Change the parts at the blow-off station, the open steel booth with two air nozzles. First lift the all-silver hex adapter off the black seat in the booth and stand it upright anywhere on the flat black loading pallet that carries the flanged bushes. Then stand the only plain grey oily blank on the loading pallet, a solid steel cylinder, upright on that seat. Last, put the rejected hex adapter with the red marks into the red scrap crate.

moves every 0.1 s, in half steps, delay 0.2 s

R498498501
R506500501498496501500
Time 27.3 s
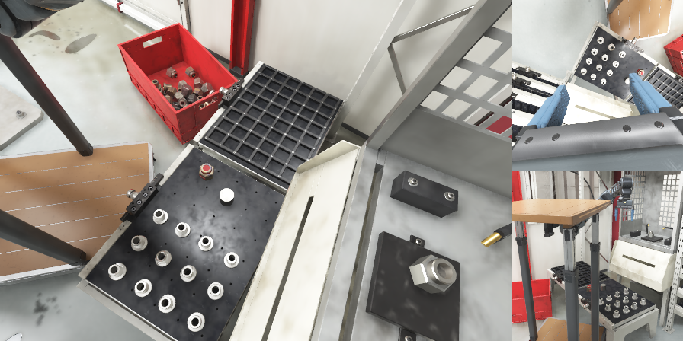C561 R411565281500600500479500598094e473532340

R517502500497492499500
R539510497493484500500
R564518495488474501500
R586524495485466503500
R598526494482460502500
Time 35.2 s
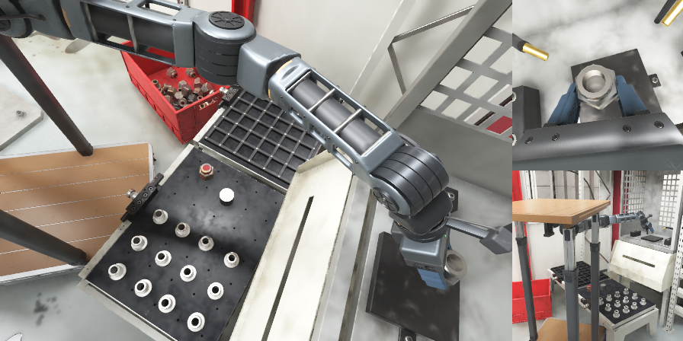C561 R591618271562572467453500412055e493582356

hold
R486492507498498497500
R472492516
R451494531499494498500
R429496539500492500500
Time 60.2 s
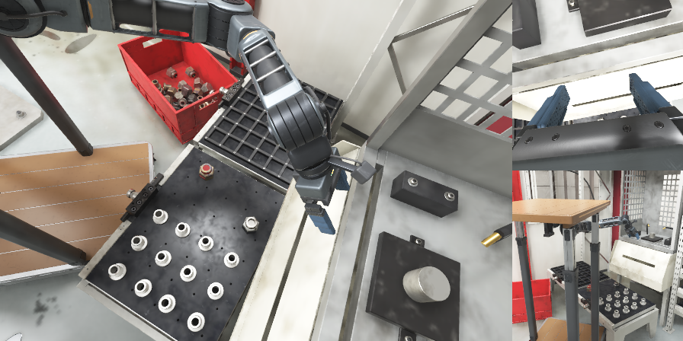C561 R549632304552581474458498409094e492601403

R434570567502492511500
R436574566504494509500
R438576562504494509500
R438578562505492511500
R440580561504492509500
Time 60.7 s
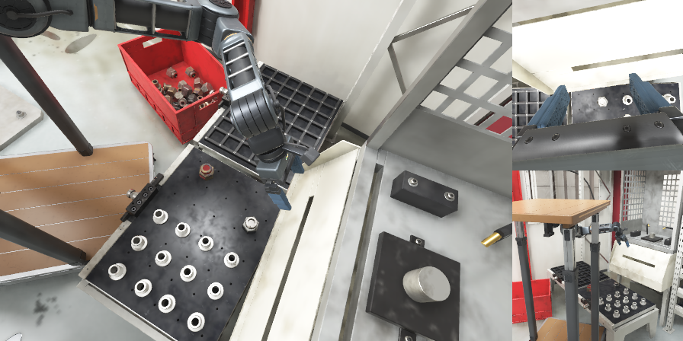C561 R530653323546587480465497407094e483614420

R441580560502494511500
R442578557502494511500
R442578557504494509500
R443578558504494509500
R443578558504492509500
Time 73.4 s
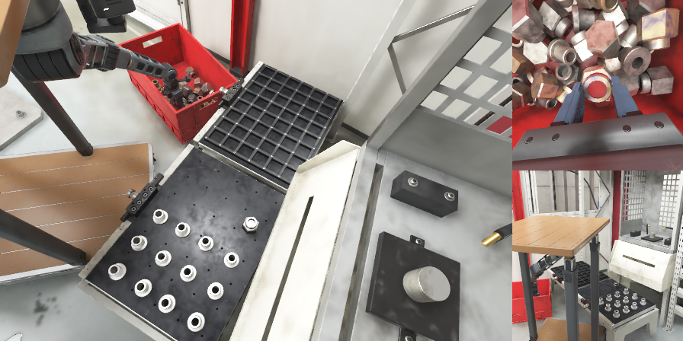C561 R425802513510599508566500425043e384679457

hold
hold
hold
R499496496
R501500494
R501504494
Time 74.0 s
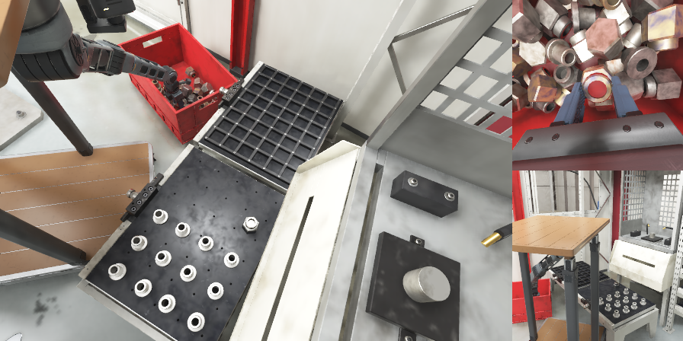C561 R425805514510599509566500425043e386681456

R501488497
R501482497
hold
hold
hold
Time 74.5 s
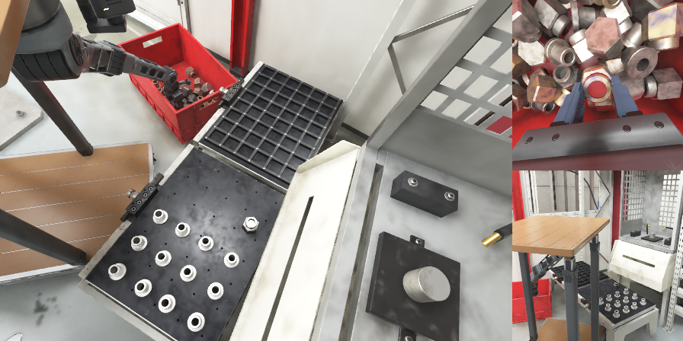C561 R425805513509599508566500425043e386681456

hold
R503496498500500500516
hold
hold
R499494498497500499500
hold
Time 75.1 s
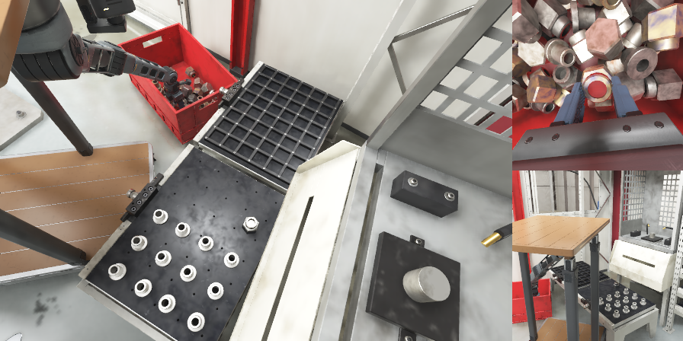C561 R426805513509599509566500425051e387681456

hold
R499490498
R499478498
R501458502
R501434502
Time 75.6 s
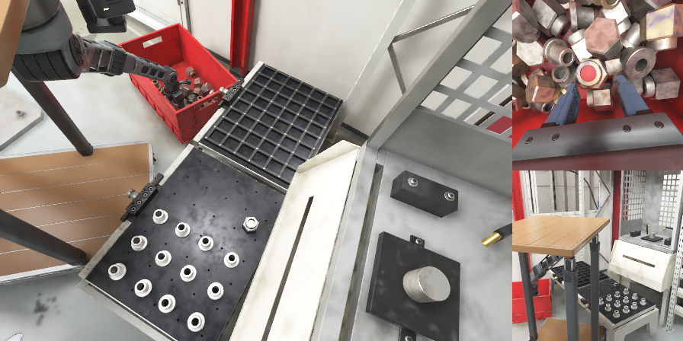C561 R425804513509599508566500425059e385680457

R498414501
R497400499
R499392498
R500390500
R499390496498500501535
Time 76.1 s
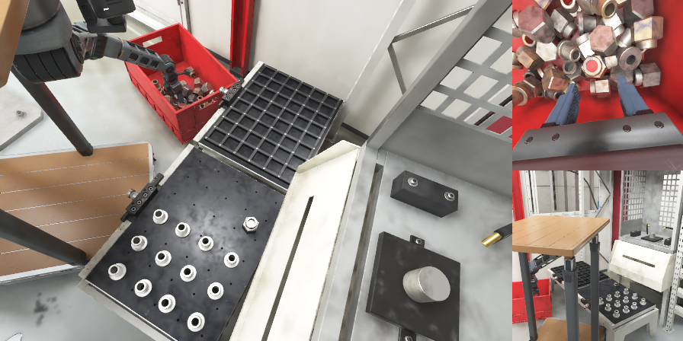C561 R425784513509599508566500425059e368663464

R499392484e449434511
R496400473
R492414464
R492432460
R493456468
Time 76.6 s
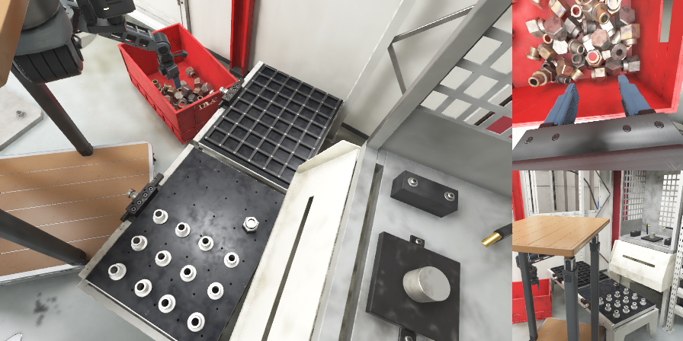C561 R424756509509599508566500425072e354645467

R496472481
hold
hold
hold
hold
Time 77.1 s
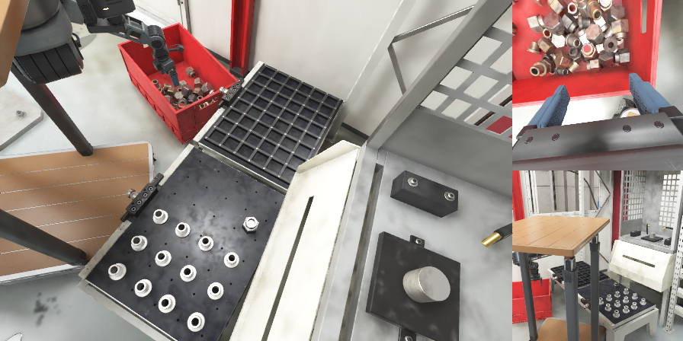C561 R423748504509599507566500425094e350641466

hold
hold
hold
hold
hold
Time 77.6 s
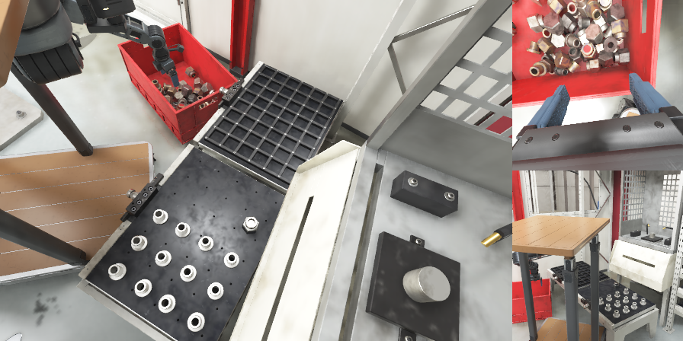C561 R423748504509599507566499425094e350641467

hold
hold
hold
hold
hold
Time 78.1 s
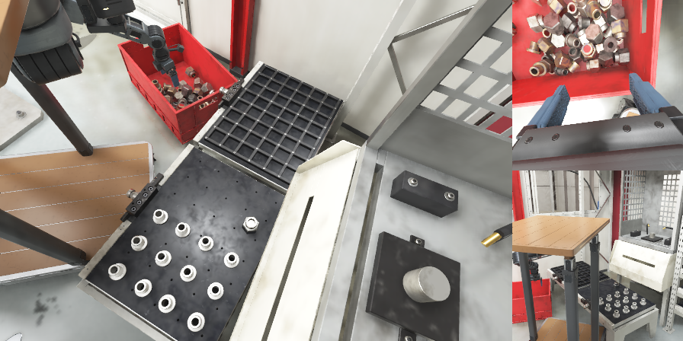C561 R423748504509599507566499425094e350641467

done
